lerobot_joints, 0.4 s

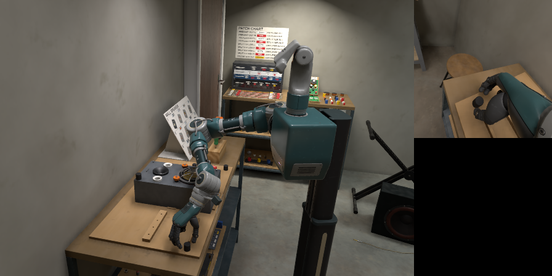R joints 74 20 -105 111 30 -62 91, 441 126 45, -6 16 -99, 93 37 0, 40, tips 15 19 124, 24 74 126, 7 75 126, -10 40 66, -22 40 59. Torso joints 761. Base. Camera 469 1100 836, -9 -92 -37, -100 8 2
{"j1.pos": 73.9, "j2.pos": 20.5, "j3.pos": -105.4, "j4.pos": 111.4, "j5.pos": 29.9, "j6.pos": -62.1, "j7.pos": 91.0, "grip.pos": 42, "thumb_x.pos": 14.9, "thumb_y.pos": 19.5, "thumb_z.pos": 124.4, "index_x.pos": 23.9, "index_y.pos": 74.0, "index_z.pos": 125.8, "middle_x.pos": 6.5, "middle_y.pos": 74.7, "middle_z.pos": 125.6, "ring_x.pos": -9.8, "ring_y.pos": 40.3, "ring_z.pos": 65.9, "little_x.pos": -21.7, "little_y.pos": 39.5, "little_z.pos": 59.0, "t1.pos": 761.5, "forward.pos": 0.0, "left.pos": 0.0, "turn_left.pos": 0.0}

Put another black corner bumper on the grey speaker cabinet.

{"j1.pos": 72.4, "j2.pos": 20.2, "j3.pos": -105.8, "j4.pos": 110.4, "j5.pos": 28.3, "j6.pos": -61.5, "j7.pos": 91.2, "grip.pos": 42, "thumb_x.pos": 15.0, "thumb_y.pos": 19.2, "thumb_z.pos": 124.4, "index_x.pos": 23.8, "index_y.pos": 74.3, "index_z.pos": 126.0, "middle_x.pos": 6.5, "middle_y.pos": 74.8, "middle_z.pos": 125.5, "ring_x.pos": -9.9, "ring_y.pos": 40.9, "ring_z.pos": 65.2, "little_x.pos": -21.5, "little_y.pos": 39.5, "little_z.pos": 59.0, "t1.pos": 761.5, "forward.pos": 0.0, "left.pos": 0.1, "turn_left.pos": 0.0}
